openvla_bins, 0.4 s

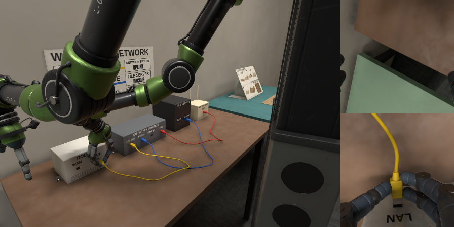R -273 187 803, -8 94 34, -63 21 -74, 11, tips 0 -15 145, 12 13 147, -12 13 146. L -492 153 633, -31 83 47, 84 47 -27, 126, tips 0 75 145, 12 -74 147, -12 -74 147. Base. Camera 514, 0 -94 -35

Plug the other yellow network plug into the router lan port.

125 127 130 128 128 128 0 128 128 128 128 128 128 128 128 128 128 128 128 128 128 128 255 128 128 128 128 128 128 128 128 128 128 128 128
